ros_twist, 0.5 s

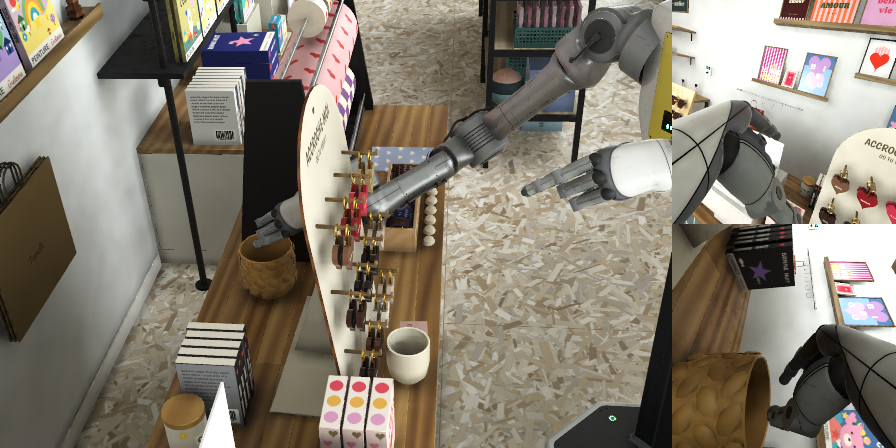R 705 -581 132, 41 -66 -62, 91 36 22, 17, tips 15 28 134, 17 74 136, 7 47 80, -11 44 72. L 627 80 534, 21 -78 -59, -96 -5 -27, 74, tips 9 10 133, 17 -112 134, 7 -47 80, -10 -43 71. Camera 1417 676 1140, -48 -67 -56, -79 61 -6

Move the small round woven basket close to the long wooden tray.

right_twist: {linear: {x: -0.036, y: -0.006, z: 0.000}, angular: {x: 0.06, y: 0.03, z: -0.22}}
right_gripper: {position: 0.017}
right_thumb: {thumb_x: 0.000, thumb_y: 0.000, thumb_z: 0.000}
right_index: {index_x: 0.000, index_y: 0.000, index_z: 0.000}
right_middle: {middle_x: 0.000, middle_y: 0.000, middle_z: 0.000}
right_ring: {ring_x: 0.000, ring_y: 0.000, ring_z: 0.000}
left_twist: {linear: {x: 0.000, y: 0.000, z: 0.000}, angular: {x: 0.00, y: 0.00, z: 0.00}}
left_gripper: {position: 0.074}
left_thumb: {thumb_x: 0.000, thumb_y: 0.000, thumb_z: 0.000}
left_index: {index_x: 0.000, index_y: 0.000, index_z: 0.000}
left_middle: {middle_x: 0.000, middle_y: 0.000, middle_z: 0.000}
left_ring: {ring_x: 0.000, ring_y: 0.000, ring_z: 0.000}
